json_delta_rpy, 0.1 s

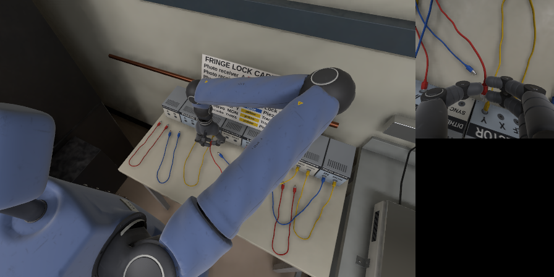R 610 -63 81, 0 -9 -100, -24 97 -9, 4, tips 0 -15 158, 15 11 160, -15 13 160. Base. Camera 135 -369 1001, 45 31 -84, 47 -88 -7

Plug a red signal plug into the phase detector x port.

{"arm": {"position": {"x": 2.1, "y": 13.3, "z": -2.5}, "rotation": {"roll": -1.8, "pitch": -0.8, "yaw": -2.9}, "grip": 0.00}}
